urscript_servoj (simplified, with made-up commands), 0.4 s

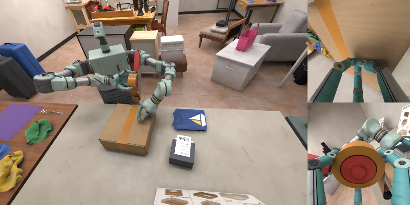R joints 112 26 -109 139 7 -62 -77, 429 108 1053, 52 85 0, 42 -26 -87, 100, tips 0 -58 147, 51 28 147, -51 26 146. L joints 92 29 -79 64 -89 94 95, 611 81 915, -3 -65 -76, 3 76 -65, 0, tips 0 1 144, 4 -7 147, -6 -6 147. Torso joints 203. Base. Camera 1132 22 1561, -68 20 -71, 34 94 -7
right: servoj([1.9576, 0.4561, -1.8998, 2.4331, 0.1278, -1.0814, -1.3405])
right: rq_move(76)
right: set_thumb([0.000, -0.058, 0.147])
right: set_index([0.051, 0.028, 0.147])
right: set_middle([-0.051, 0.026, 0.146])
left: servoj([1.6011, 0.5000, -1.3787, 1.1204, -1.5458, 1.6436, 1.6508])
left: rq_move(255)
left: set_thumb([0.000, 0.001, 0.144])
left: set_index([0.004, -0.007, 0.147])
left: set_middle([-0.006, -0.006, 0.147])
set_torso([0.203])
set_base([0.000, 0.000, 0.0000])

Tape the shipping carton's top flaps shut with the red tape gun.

right: servoj([1.9567, 0.4652, -1.9013, 2.4238, 0.1163, -1.0603, -1.3426])
right: rq_move(103)
right: set_thumb([0.000, -0.026, 0.143])
right: set_index([0.020, 0.005, 0.141])
right: set_middle([-0.020, 0.000, 0.138])
left: servoj([1.5882, 0.4937, -1.3863, 1.1196, -1.5523, 1.6368, 1.6531])
left: rq_move(184)
left: set_thumb([0.000, -0.020, 0.128])
left: set_index([-0.029, 0.016, 0.116])
left: set_middle([0.026, 0.016, 0.116])
set_base([0.000, 0.000, 0.0001])
